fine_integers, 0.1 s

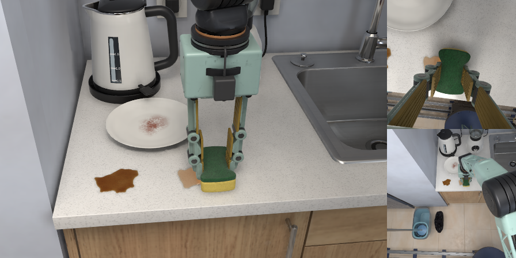R 880 292 30, 0 0 -100, 0 -100 0, 44. Camera 264 406 530, 82 -10 -56, -11 -99 1
87996,29244,2979,31367,14,15,4417

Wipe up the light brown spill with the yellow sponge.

87986,30321,2779,31419,21,22,4147
